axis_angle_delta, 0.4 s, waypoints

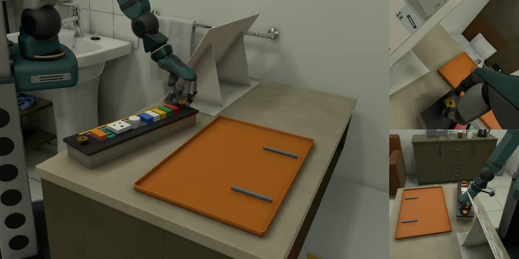R 381 -333 66, 0 0 -100, 67 -74 0, 10, tips 15 30 124, 16 64 125, 6 45 69. Base. Camera -97 -1274 475, 44 79 -43, 89 -46 6

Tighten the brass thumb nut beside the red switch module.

position: 0.0 0.0 0.0; rotation: 0.42 0.71 -0.56 0.1; gripper: 1.5; thumb: -0.7 -0.3 0.0; index: 0.6 0.4 0.0; middle: 0.0 0.0 0.0
